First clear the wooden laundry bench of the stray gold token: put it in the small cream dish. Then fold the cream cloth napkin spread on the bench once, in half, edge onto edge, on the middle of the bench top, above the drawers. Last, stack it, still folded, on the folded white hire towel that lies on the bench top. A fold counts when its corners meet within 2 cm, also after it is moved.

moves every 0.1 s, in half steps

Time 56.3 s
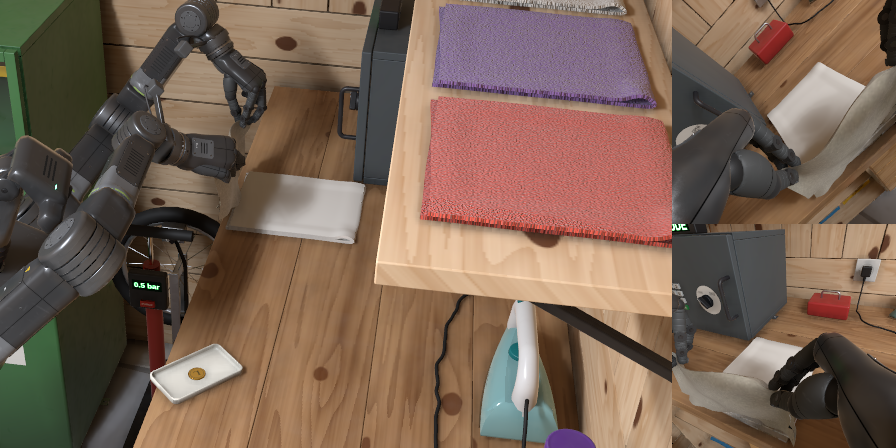C534 R461741658514575565599484497000t515539626i524552626m507555627r490542560l478541554e420717548 L466741703500600500405500532000t515462625i525451625m507446626r489457556l478458551e399754717

L498498498
hold
hold
hold
hold
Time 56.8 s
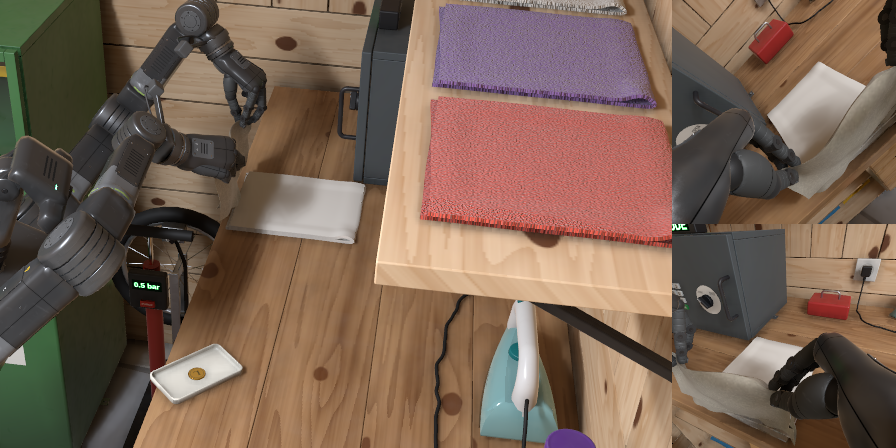C534 R461741658514575565599484497000t515539626i524552626m507555627r490542560l478541554e420717548 L466741703500600500405500532000t515462625i525451625m507446626r489457556l478458551e399754717

hold
hold
hold
hold
hold
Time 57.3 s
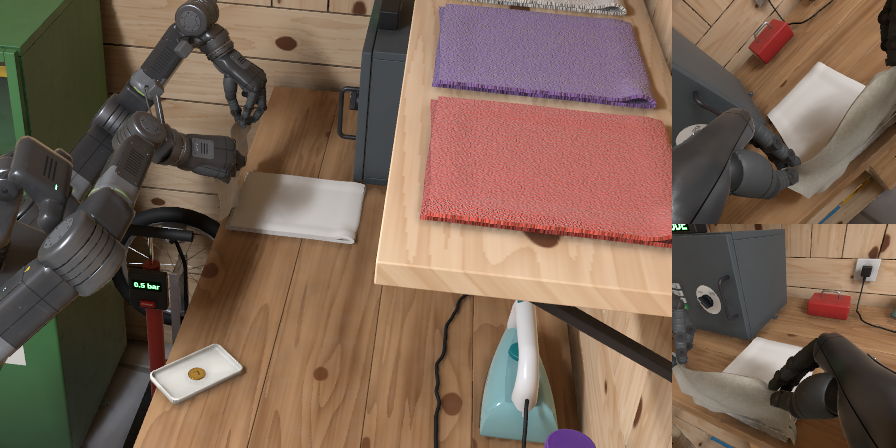C534 R461741658514575565599484497000t515539626i524552626m507555627r490542560l478541554e420717548 L466741703500600500405500532000t515462625i525451625m507446626r489457556l478458551e399754717

hold
hold
hold
hold
hold
R498496498 L498496498
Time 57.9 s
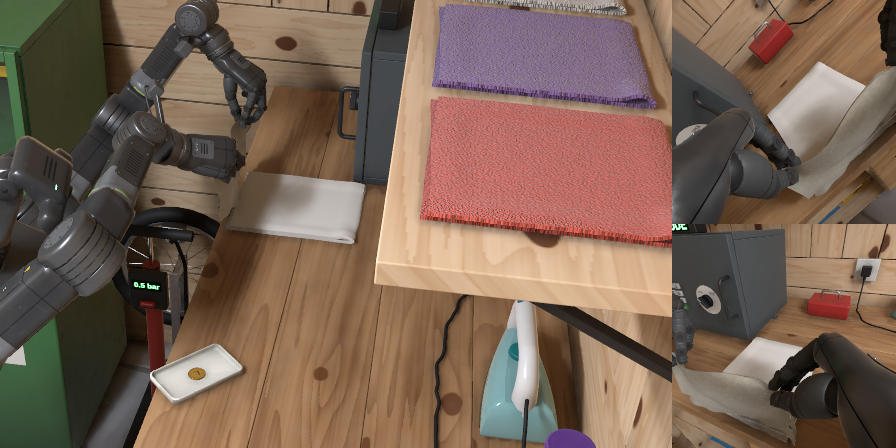C534 R461741658514575565599484497000t515539626i524552626m507555627r490542560l478541554e420717548 L466741703500600500405500532000t515462625i525451625m507446626r489457556l478458551e399754717

R508494497 L509494495
R523492495 L523492495
R539494493 L539492493
R547494492 L549494492
R551502492 L552502490
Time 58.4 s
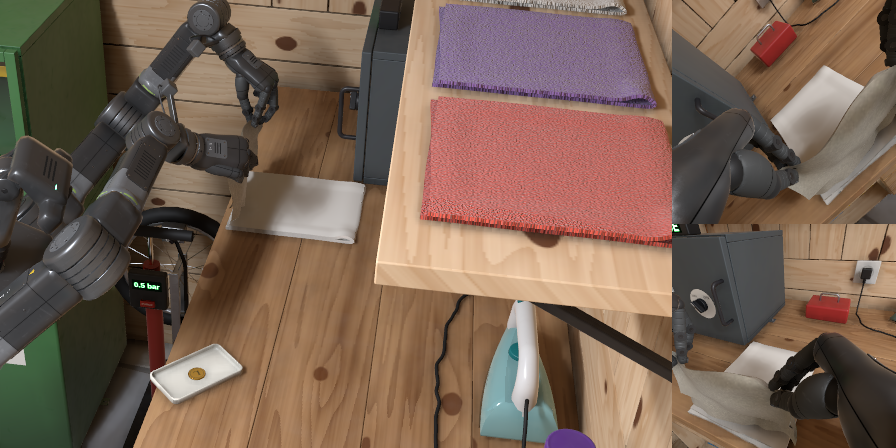C534 R468740657514575565599484497000t515539626i524552626m507555627r490542560l478541554e422720549 L474740702500600500405500532000t515462625i525451625m507446626r489457556l478458551e404751714

R547512492 L547512492
R535530492 L535528494
R523542495 L523542497e495518507
R513550495 L512550497e482524514
R506552497 L506550497
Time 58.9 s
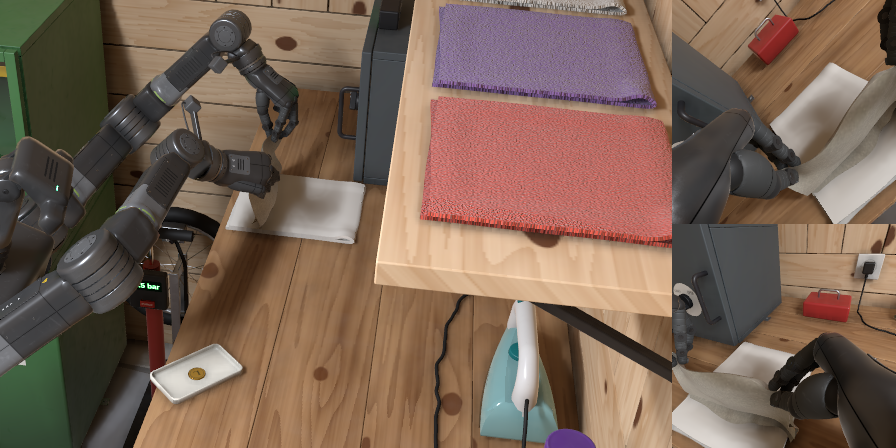C534 R477749656514575565599484498000t515539626i524552626m507555627r490542560l478541554e426725548 L483748701500600500405500532000t515462625i525451625m507446626r489457556l478458551e405753714

R502540496 L502540496
R502530498 L500528498
R500514498 L500514498
hold
hold
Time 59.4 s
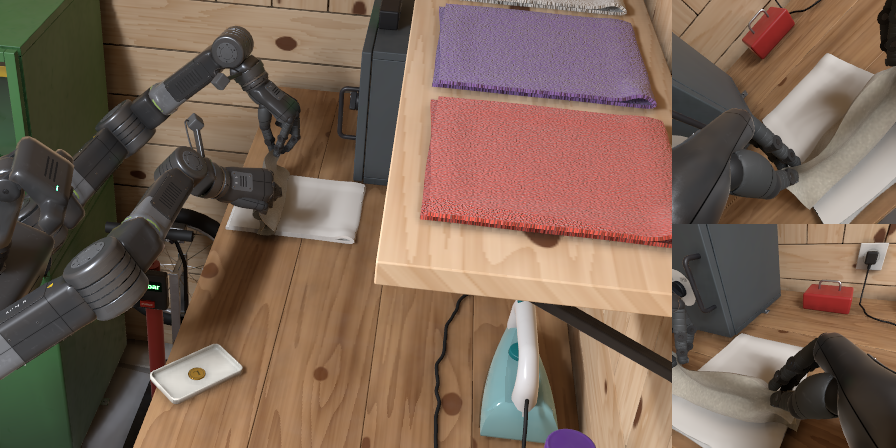C534 R478755656514575565599484497000t515539626i524551626m507555627r490542560l478541554e428728548 L483755701500600500405500532000t515462625i525451625m507446626r489457556l478458551e403757716

hold
hold
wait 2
R506496497 L506496497
R517494496 L519494496
R523496495 L527494495
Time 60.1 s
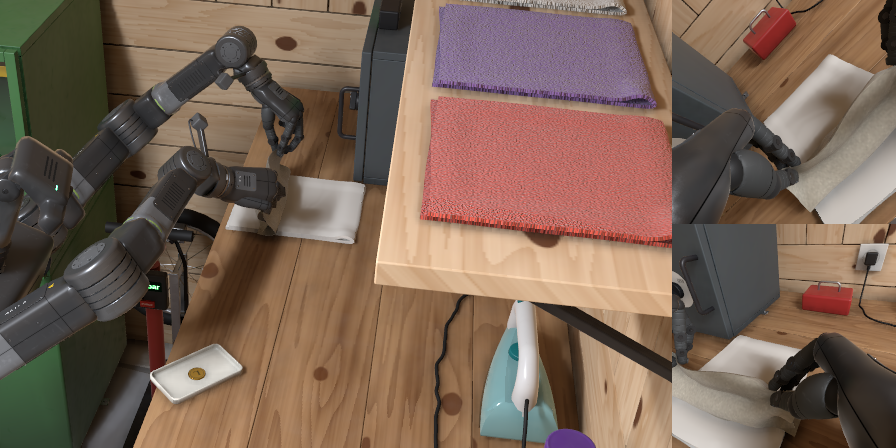C534 R480755656514575565599484497000t515539626i524552626m507555627r490542560l478541554e428728548 L486755700500600500405500532000t515462625i525451625m507446626r489457556l478458551e404756715

R527496495 L531494494
R527498495 L531496496
R525498495 L529498495
R523500495 L525500495
R517502496 L521500494
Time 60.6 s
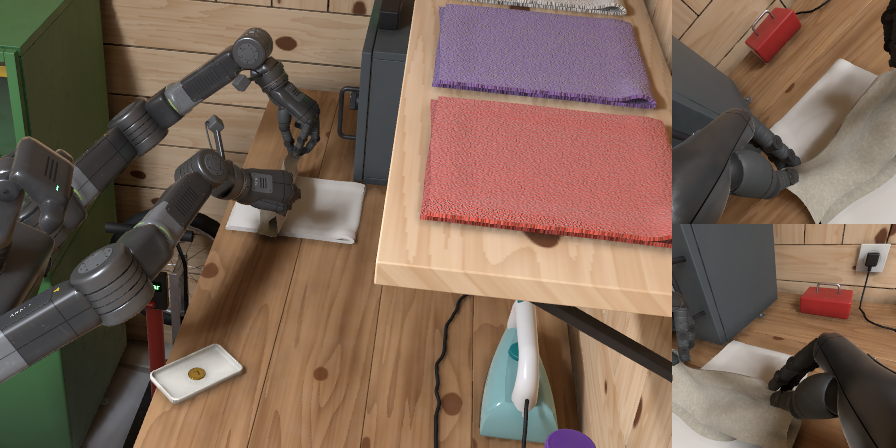C534 R487755655514575565599484497000t515539626i524552626m507555627r490542560l478541554e429731549 L494755700500600500405500532000t515462625i525451625m507446626r489457556l478458551e410753712

R508500497 L511500495
hold
R498496498
hold
hold
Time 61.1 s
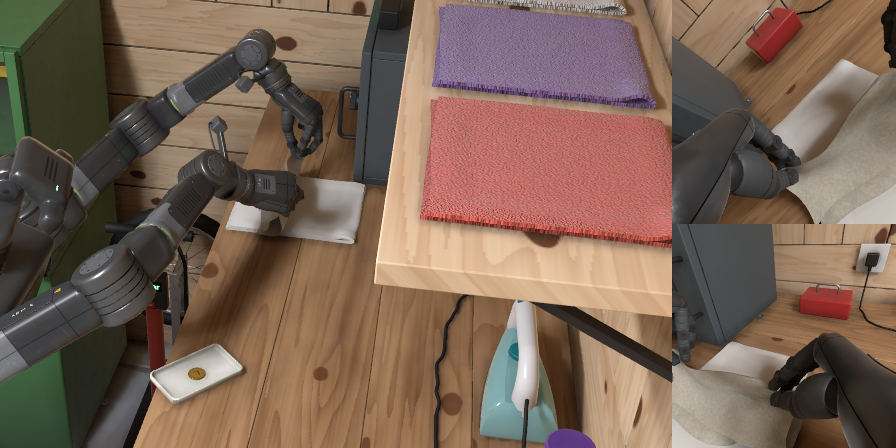C534 R488756655514575565599484497000t515539626i524552626m507555627r490542560l478541554e430732549 L495756699500600500405500532000t515462625i525451625m507446626r489457556l478458551e411753711

R507508495 L504508497
R515518494 L511518495502500502500
R521526492 L515528494501500506500
R521528492 L517530494503500506500
R521532494 L515530496503500506500
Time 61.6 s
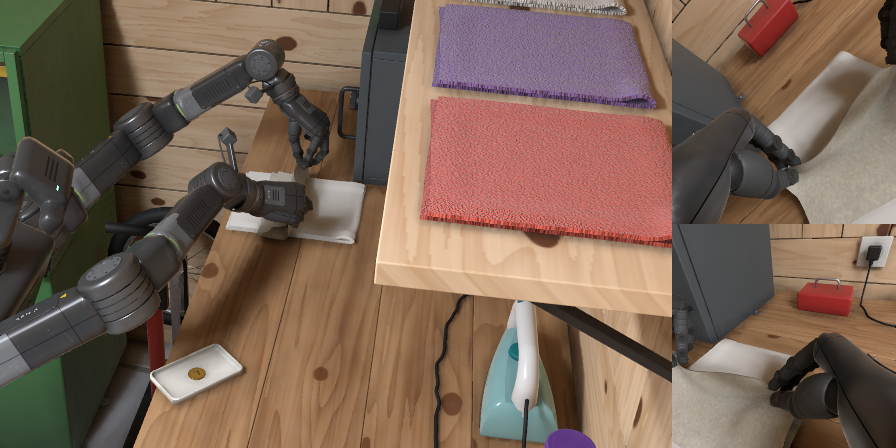C534 R493762654514575565599484498000t515539626i524552626m507555627r490542560l478541554e432735549 L498762699496600502405496532000t515462625i525451625m507446626r489457556l478458551e413754710

R519532496e518540504 L515530496503500506500
R515528496e517542506 L513526495501500506500
R511524495e514536504 L511522495502500504500
R504512497e507522505 L504510497
R498504498e503512504
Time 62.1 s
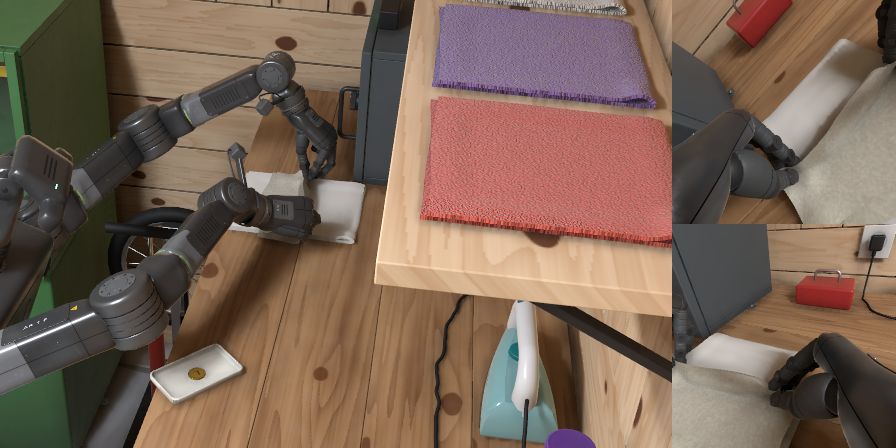C534 R497768654514575565599484497000t515539626i524551626m507555627r490542560l478541554e435742549 L501768698492600503406492532000t515462625i525451625m507446626r489457556l478458551e415755709

Le502498498
hold
L498494498500500500500
hold
hold
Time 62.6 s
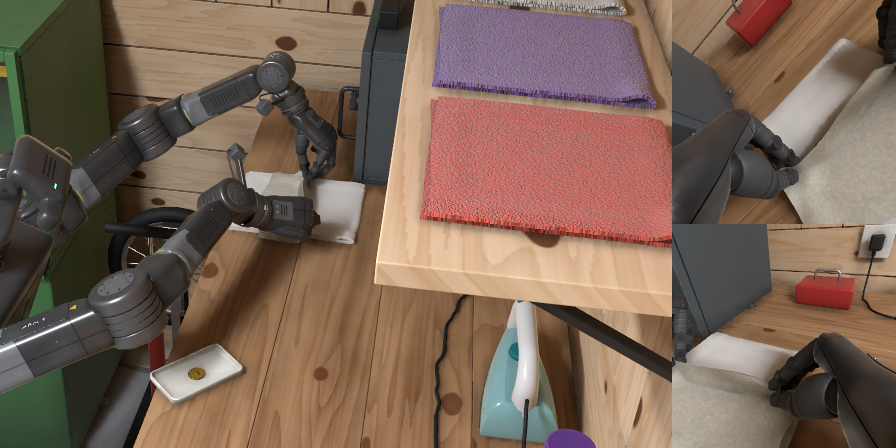C534 R496768653514575565599484497000t515539626i524551626m507555627r490542560l478541554e435742549 L501768698492600503406491532000t515462625i525451625m507446626r489457556l478458551e415754709

hold
hold
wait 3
R498496498t501506498i500499499m500499498r500500501l501500501 Lt501489496i498503499m499503497r500500501l500500501
R498494498t500493499i501511501m500510499r500500502l500500502 L496494500t500503499i501489502m500491500r500501502l501502503
Rt500481499i500519501m500519499r500501504l501498503 Lt500517499i500477500m500481499r500502505l501502504
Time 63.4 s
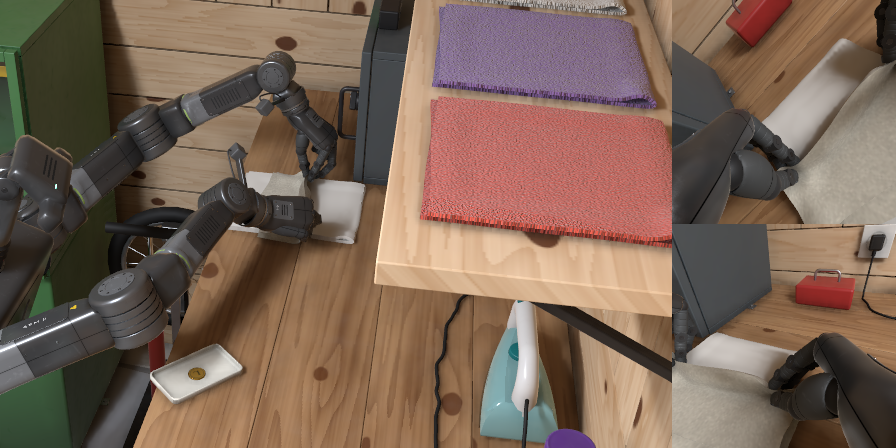C534 R497768654514575565599484497001t515540625i525554626m507557626r490542561l478541555e435742549 L501768698492600503406491532000t515462625i525449626m506444625r490458557l478459552e415754709

R496492498t500478499i500519500m500519500l501498503 L498490498t500521500i501476500m500479500r500502508l501502507
R496490498i499515499r500500502l501499503 L498490498t500517500i499482498m500486500
R496484498r500499501 L498486498r500500504
R496478498r500499501 L496484498m500499500r500500502
R496466498r500499501l500500501 L498476498l500500501
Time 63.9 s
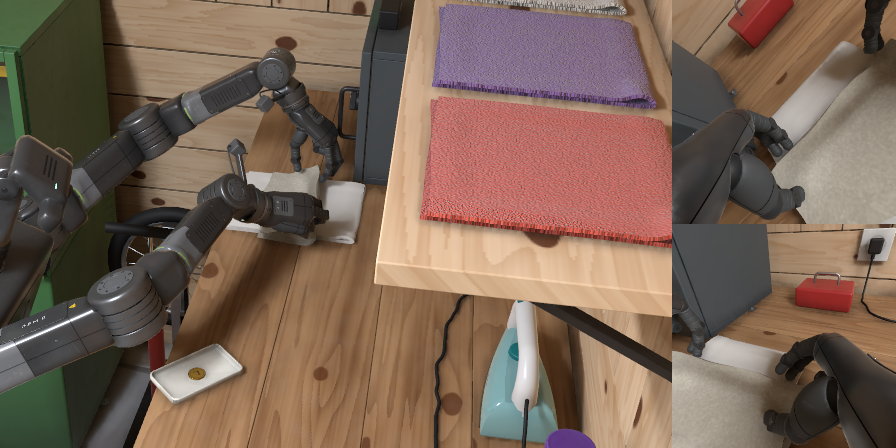C534 R496765653514575565599484497043t515518624i524576626m507576626r490542564l479539559e434741549 L501766698492600503406491532043t515482625i524424626m506424625r490460565l479461559e416753708

R497454496 L496470498
R491444487r500499501 L496462498
R483438476 L492456497
R469442454492498499500r500499501 L486448496
R457450435484494500500 L476444497
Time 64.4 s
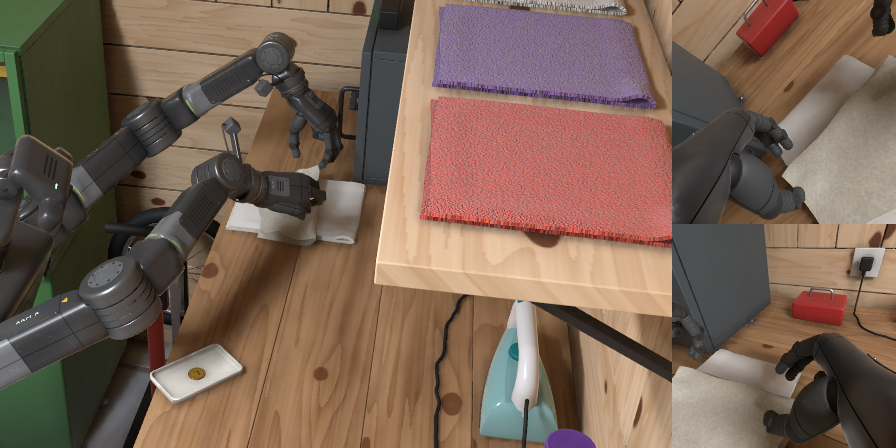C534 R494752649514576563599484498044t515517624i524576626m507576626r490540566l479539559e432734546 L500756698492600503406491532044t515483625i524424626m506424625r490460566l478461560e418749706

R449458419476490501500 L464444496
R446462415470488502500 L454448497
R447466421466488502500e475456455 L450456498
R452468430465488504500e470452468 L452462498e477490507
R459472439465488504500 L456470497
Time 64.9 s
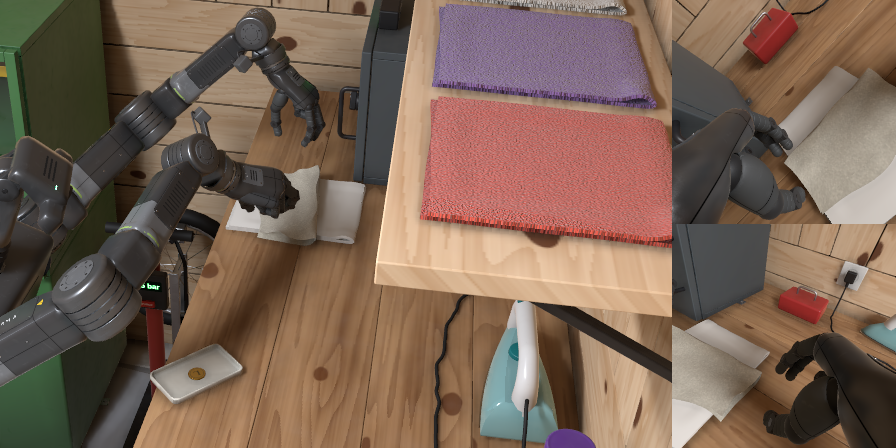C534 R481744629508590543598486511044t515517624i524576626m507576626r490540566l479539559e427723531 L490745698492600503406492532044t515483625i524424626m506424625r490460566l478461560e415746707

R464476447468486502500 L464472498
R471482458471488503500e494492499 L470478496
R480486467476492501500 L478484497
R488492482486496500500 L486490496
R493494493
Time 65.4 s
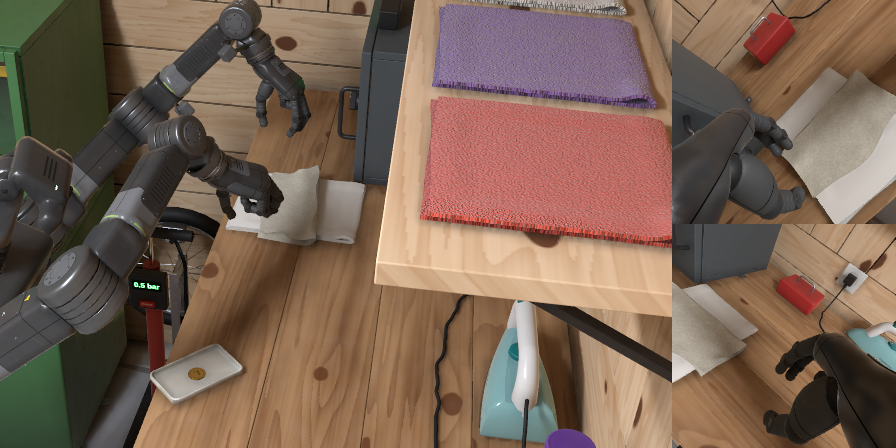C534 R475740619504597523597491521044t515517624i524576626m507576626r490540566l479539559e424719530 L484740698492600503406491532044t515483625i524424626m506424625r490460566l478461560e412745708

hold
hold
hold
hold
hold
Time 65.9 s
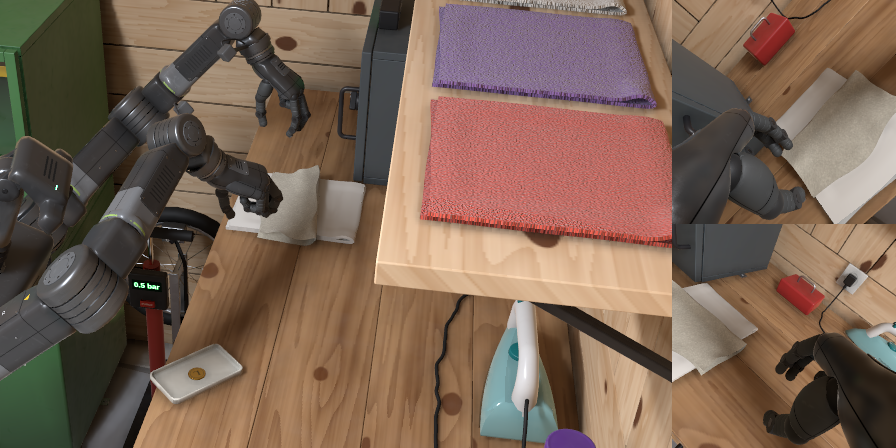C534 R475740619504597522597491522044t515517624i524576626m507576626r490540566l479539559e424719530 L484740698492600503406491532044t515483625i524424626m506424625r490460566l478461560e412745708

hold
hold
hold
hold
hold
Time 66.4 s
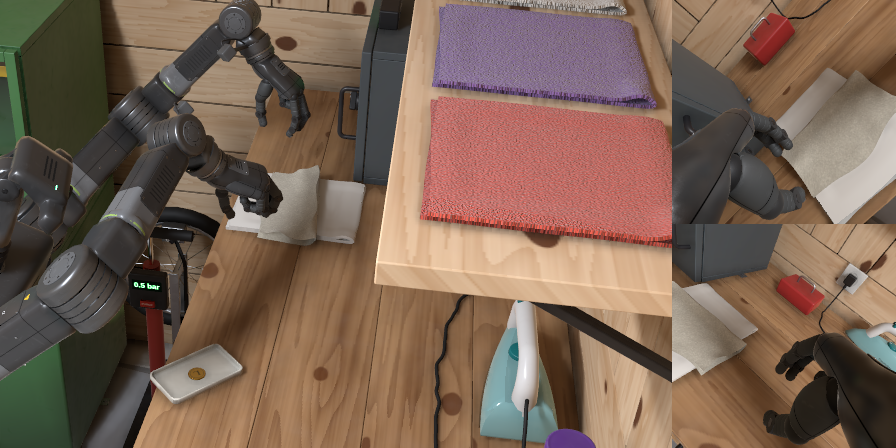C534 R475740619504597522597491521044t515517624i524576626m507576626r490540566l479539559e424719530 L484740698492600503406491532044t515483625i524424626m506424625r490460566l478461560e412745708

done
